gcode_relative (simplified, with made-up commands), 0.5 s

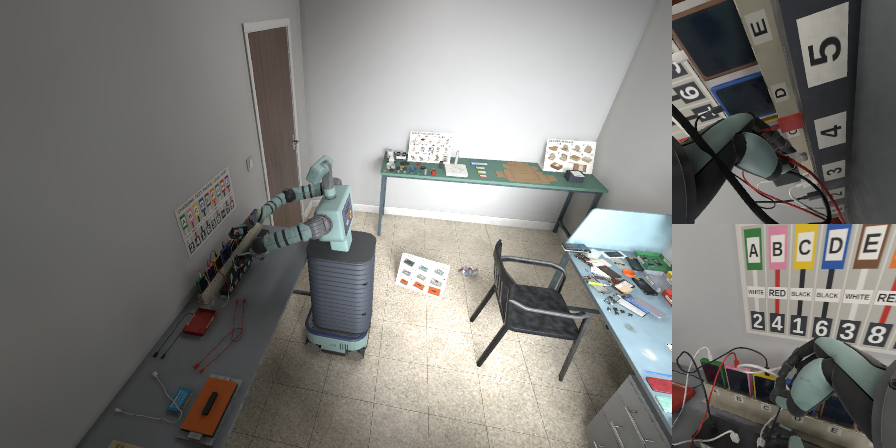R 558 262 1024, 13 71 -69, 99 -5 14, 0, tips 15 32 90, 17 44 92, 5 37 55. L 560 292 844, 16 88 -45, -97 5 -25, 2, tips 10 -32 103, 17 -44 106, 6 -48 106. Base. Camera -368 1616 2147, 19 -81 -55, -97 -22 -1

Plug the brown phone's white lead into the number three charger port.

T1 G91 G1 X0.0 Y0.0 Z0.0 A0.0 B0.0 C0.0 S0.5
T2 G91 G1 X3.2 Y3.5 Z-2.4 A0.0 B-0.7 C0.5 S0.0
